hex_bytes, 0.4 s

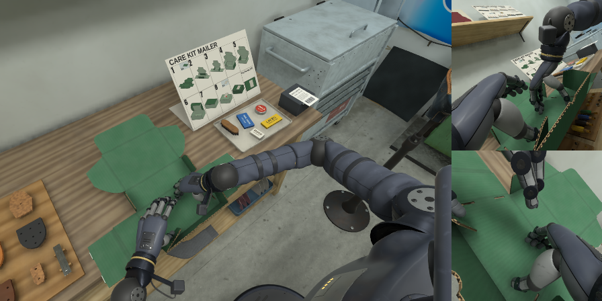R -87 741 382, -2 100 0, -92 -2 39, 72, tips 15 3 124, 21 90 126, 4 90 125, -13 91 122, -27 93 108. L -129 672 290, 21 70 68, -1 70 -72, 82, tips 14 1 125, 21 -96 125, 4 -96 126, -12 -97 122, -27 -97 106. Base. Camera 1578, 3 78 63, 100 -4 0

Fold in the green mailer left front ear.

8008008008008008006658008008008008008008008008008008008008008008008BC87F83C80080080026680D8047FE800800800800800800800800800800800800800800800
